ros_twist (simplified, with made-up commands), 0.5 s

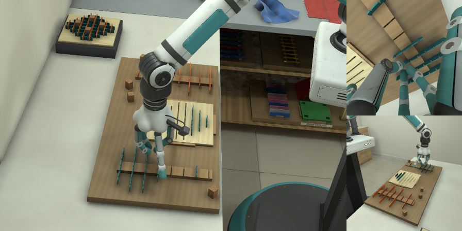R 541 396 87, -1 0 -100, 98 19 -1, 7, tips 0 -11 147, 111 -36 131, 8 9 147, -7 9 147, -113 -36 129. Camera 292 1443 1068, 15 -77 -63, -97 -25 7

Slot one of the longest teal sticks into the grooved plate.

twist: {linear: {x: 0.011, y: 0.040, z: -0.067}, angular: {x: 0.00, y: -0.01, z: 0.00}}
gripper: {position: 0.007}
thumb: {thumb_x: 0.000, thumb_y: 0.000, thumb_z: 0.000}
index: {index_x: 0.000, index_y: 0.000, index_z: 0.000}
middle: {middle_x: 0.000, middle_y: 0.000, middle_z: 0.000}
ring: {ring_x: 0.000, ring_y: 0.000, ring_z: 0.000}
little: {little_x: 0.000, little_y: 0.000, little_z: 0.000}
